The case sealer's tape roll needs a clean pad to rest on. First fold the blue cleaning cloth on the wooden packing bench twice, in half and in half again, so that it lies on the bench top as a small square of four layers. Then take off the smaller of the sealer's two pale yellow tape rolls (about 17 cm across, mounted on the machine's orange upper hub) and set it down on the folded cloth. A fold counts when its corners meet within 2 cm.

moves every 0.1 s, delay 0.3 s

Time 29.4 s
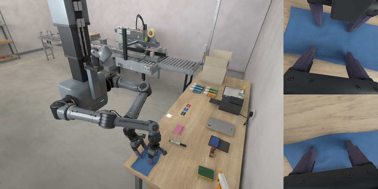C533 R523749428501600500450500414074e452654425 L506748438548583472450500413074e507651509

R500502501 L502503500
R500502500500500500492 L501504500500500500492
R500503500 L501503500
R500503500500500500490 L501503500500500500490
L500503500500500500490
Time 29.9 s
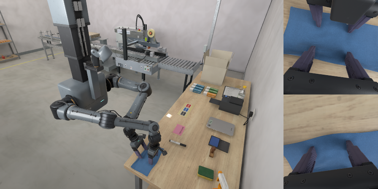C533 R523750428501600500450500414074e452655425 L506748438548583472450500414074e507651509

R498503501500500501490 L499503501500500500490
R498503501500500501490 L500504501500500500493
R499504501500500500490 L500503501500500500490
R499504501500499500490 L499504502
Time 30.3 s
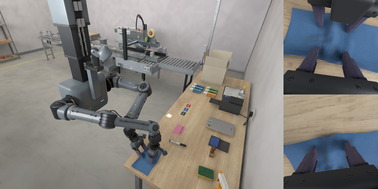C533 R524750427501600500449500414058e452655425 L507748437549583471450500414055e507651509

R497503501500500500490 L499504502501500501490
R498503501
R498503500500500501492 L500504501500500500492
L499504501
